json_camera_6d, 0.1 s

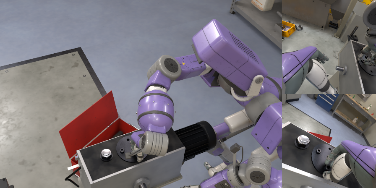R -11 216 1264, -5 71 71, -27 -69 67, 19, tips 15 30 125, 24 63 125, 6 65 125, -10 41 64. L 179 274 1168, -41 0 91, 69 -66 31, 96, tips 15 12 123, 21 -106 124, 4 -106 125, -13 -107 122. Camera 1690, 4 -70 -71
{"right": {"position": [-0.011, 0.216, 1.264], "rotation": [-0.960, 0.162, -0.226, -0.275, -0.688, 0.671], "gripper": 0.019, "thumb": [0.015, 0.030, 0.125], "index": [0.024, 0.063, 0.125], "middle": [0.006, 0.065, 0.125], "ring": [-0.010, 0.041, 0.064]}, "left": {"position": [0.179, 0.274, 1.168], "rotation": [-0.598, -0.755, -0.268, 0.689, -0.655, 0.310], "gripper": 0.096, "thumb": [0.015, 0.012, 0.123], "index": [0.021, -0.106, 0.124], "middle": [0.004, -0.106, 0.125], "ring": [-0.013, -0.107, 0.122]}}

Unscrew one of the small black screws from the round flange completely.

{"right": {"position": [-0.010, 0.217, 1.265], "rotation": [-0.953, 0.180, -0.244, -0.299, -0.684, 0.665], "gripper": 0.009, "thumb": [0.015, 0.036, 0.125], "index": [0.024, 0.058, 0.125], "middle": [0.007, 0.059, 0.125], "ring": [-0.010, 0.041, 0.066]}, "left": {"position": [0.179, 0.275, 1.168], "rotation": [-0.597, -0.756, -0.268, 0.689, -0.654, 0.311], "gripper": 0.096, "thumb": [0.015, 0.012, 0.123], "index": [0.021, -0.106, 0.124], "middle": [0.004, -0.106, 0.125], "ring": [-0.013, -0.107, 0.122]}}
